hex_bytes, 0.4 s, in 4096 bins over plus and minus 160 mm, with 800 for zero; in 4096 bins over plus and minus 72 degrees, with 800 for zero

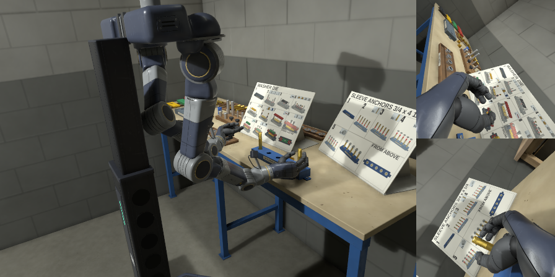R 312 504 1068, 65 -18 74, 76 2 -65, 28, tips 15 25 124, 24 69 126, 7 69 125, -10 41 62, -21 38 58. L 103 449 1298, 92 -8 39, 39 -1 -92, 23, tips 15 -28 124, 23 -66 125, 6 -66 125, -10 -40 66, -22 -39 59. Base. Camera 595, -3 35 93, 100 8 0

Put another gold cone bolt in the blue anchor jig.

81A8007DC800800800A027FE7CA80C7FD83180080083180080280382C7FA8008237FE802804800800800C26800800800800800800800800800800800800800800800800800800
